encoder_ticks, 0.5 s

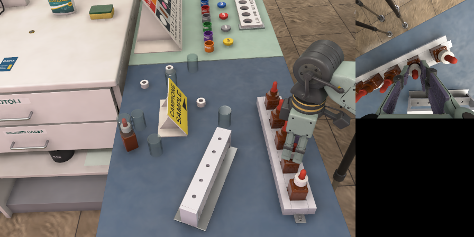R joints -101 98 58 135 60 106 166, 468 154 97, 0 -1 -100, 45 90 -1, 25. Torso joints 618. Base. Camera 697 639 715, 5 -70 -71, -100 1 -8
898,3166,2705,3580,2733,3251,3939,25,618,0,0,2048

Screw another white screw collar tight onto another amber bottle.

897,3166,2707,3581,2734,3250,3934,39,618,0,0,2048
